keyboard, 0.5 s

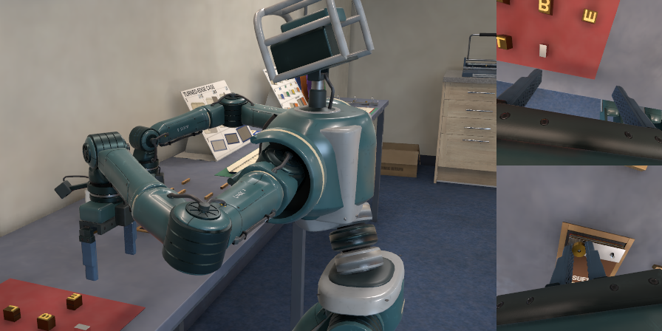R -265 522 1417, 1 100 0, -10 0 100, 20. L -251 442 959, 0 100 0, 38 0 93, 109. Base. Camera 557, 0 26 97, 100 0 0

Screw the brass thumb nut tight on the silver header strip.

R> e20 x10
